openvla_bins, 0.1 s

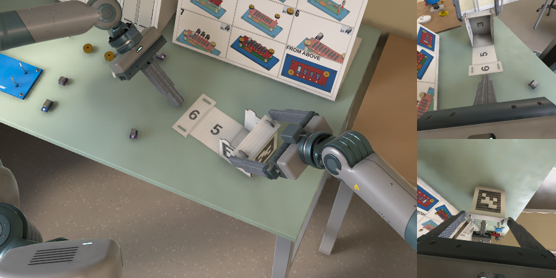R 99 -2 1338, -56 -12 82, -63 71 -33, 126. L -74 -91 1477, 59 70 40, -62 71 -33, 0. Base. Camera 1284, -5 -46 -89

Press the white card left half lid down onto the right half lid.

128 128 128 127 128 128 246 128 128 128 128 128 128 0 128 128 128
